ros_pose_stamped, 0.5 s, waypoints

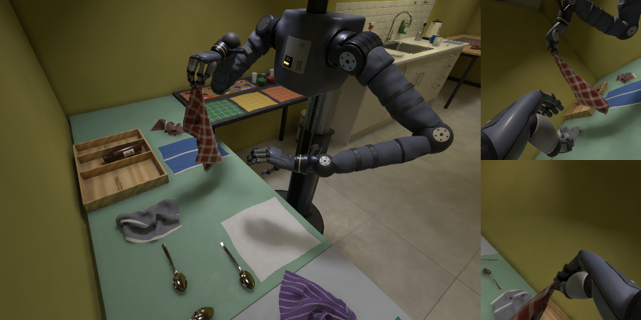R 509 -50 442, 54 20 -82, 77 28 57, 0, tips 13 42 125, 20 51 126, 3 51 126, -12 47 122, -28 49 109. L 410 182 211, 45 -54 -71, -45 54 -71, 55, tips 15 -12 124, 21 -82 126, 4 -82 125, -13 -83 122, -27 -84 109. Base. Camera 820 684 732, -44 -66 -61, -84 54 2
right_pose: {position: {x: 0.5088, y: -0.0503, z: 0.4418}, orientation: {x: 0.549, y: 0.780, z: 0.247, w: 0.171}}
right_gripper: {position: 0.0000}
right_thumb: {thumb_x: 0.0133, thumb_y: 0.0423, thumb_z: 0.1248}
right_index: {index_x: 0.0202, index_y: 0.0513, index_z: 0.1259}
right_middle: {middle_x: 0.0034, middle_y: 0.0506, middle_z: 0.1256}
right_ring: {ring_x: -0.0124, ring_y: 0.0472, ring_z: 0.1219}
right_little: {little_x: -0.0276, little_y: 0.0491, little_z: 0.1094}
left_pose: {position: {x: 0.4102, y: 0.1824, z: 0.2112}, orientation: {x: -0.314, y: 0.869, z: -0.360, w: 0.130}}
left_gripper: {position: 0.0549}
left_thumb: {thumb_x: 0.0152, thumb_y: -0.0121, thumb_z: 0.1240}
left_index: {index_x: 0.0212, index_y: -0.0819, index_z: 0.1255}
left_middle: {middle_x: 0.0037, middle_y: -0.0822, middle_z: 0.1254}
left_ring: {ring_x: -0.0127, ring_y: -0.0826, ring_z: 0.1218}
left_little: {little_x: -0.0272, little_y: -0.0842, little_z: 0.1095}
base: {forward: 0.0000, left: 0.0000, turn_left: 0.000}

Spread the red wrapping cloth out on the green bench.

right_pose: {position: {x: 0.5089, y: -0.0500, z: 0.4427}, orientation: {x: 0.542, y: 0.785, z: 0.248, w: 0.169}}
right_thumb: {thumb_x: 0.0172, thumb_y: 0.0615, thumb_z: 0.1166}
right_index: {index_x: 0.0195, index_y: 0.0387, index_z: 0.1210}
right_middle: {middle_x: 0.0046, middle_y: 0.0456, middle_z: 0.1233}
right_little: {little_x: -0.0275, little_y: 0.0491, little_z: 0.1094}
left_pose: {position: {x: 0.4101, y: 0.1824, z: 0.2113}, orientation: {x: -0.316, y: 0.868, z: -0.362, w: 0.125}}
left_gripper: {position: 0.0553}
left_thumb: {thumb_x: 0.0153, thumb_y: -0.0118, thumb_z: 0.1240}
left_index: {index_x: 0.0215, index_y: -0.0822, index_z: 0.1256}
left_middle: {middle_x: 0.0037, middle_y: -0.0819, middle_z: 0.1249}
left_ring: {ring_x: -0.0127, ring_y: -0.0830, ring_z: 0.1218}
left_little: {little_x: -0.0272, little_y: -0.0840, little_z: 0.1095}
